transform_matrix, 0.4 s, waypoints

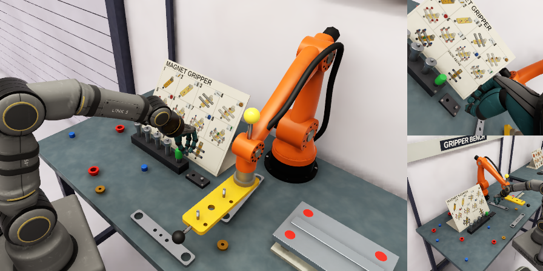R 502 80 162, 2 -4 -100, 96 27 0, 3, tips 13 31 104, 18 45 105, 4 47 105. Base. Camera 146 -597 782, 42 68 -60, 86 -52 1
matrix: -0.274 0.962 0.015 0.502 0.961 0.275 -0.042 0.080 -0.044 0.003 -0.999 0.162; gripper: 0.003; thumb: 0.013 0.031 0.104; index: 0.018 0.045 0.105; middle: 0.004 0.047 0.105
base: 0.000 0.000 0.000

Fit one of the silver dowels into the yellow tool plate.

matrix: -0.273 0.962 0.028 0.483 0.954 0.274 -0.120 0.006 -0.123 -0.006 -0.992 0.209; gripper: 0.002; thumb: 0.013 0.032 0.104; index: 0.018 0.046 0.105; middle: 0.004 0.045 0.104
base: 0.001 0.000 0.000
